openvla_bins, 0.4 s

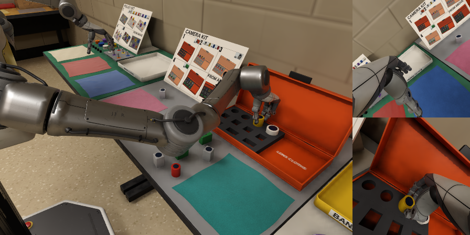R 332 2 947, 0 83 56, 82 -32 47, 30, tips 14 24 134, 26 71 136, 7 68 135, -11 46 60. L -388 -348 1246, 0 83 56, -85 29 -44, 104, tips 9 10 133, 25 -112 135, 6 -113 135, -11 -113 131. Base. Camera 585, 0 -83 -56

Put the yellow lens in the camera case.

128 132 131 128 128 128 36 128 128 128 128 128 128 128 128 128 128 128 128 128 128 128 128 128 128 255 128 128 128 128 128 128 128 128 128 128 128 128 128 128 128
